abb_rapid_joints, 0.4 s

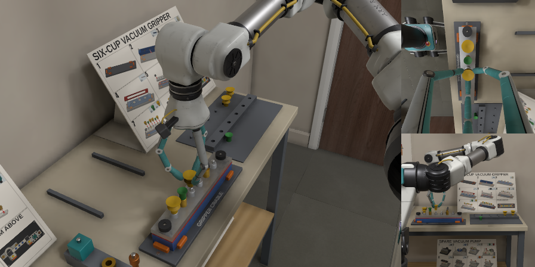R joints 125 47 -110 133 104 -79 112, 467 -140 106, 0 -1 -100, 86 -51 1, 24, tips 0 -18 199, 16 9 199, -16 9 199. Torso joints 254. Base. Camera 149 382 659, 39 -71 -59, -88 -47 -2
MoveAbsJ [125.3,47.4,-109.9,133.2,104.4,-79.1,111.9], vmax, fine, tool0;
g_MoveTo 24.1;
Set_thumb [0.0,-18.4,198.6];
Set_index [16.0,9.4,198.8];
Set_middle [-16.0,9.0,198.9];
Set_torso [254.0];
Set_base [0.0,0.0,0.0];

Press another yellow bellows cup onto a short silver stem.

MoveAbsJ [124.9,47.6,-110.0,133.4,104.0,-78.7,111.9], vmax, fine, tool0;
g_MoveTo 9.1;
Set_thumb [0.0,-9.4,196.2];
Set_index [3.9,2.3,194.7];
Set_middle [-2.8,1.9,194.6];
Set_base [0.1,-0.1,0.0];
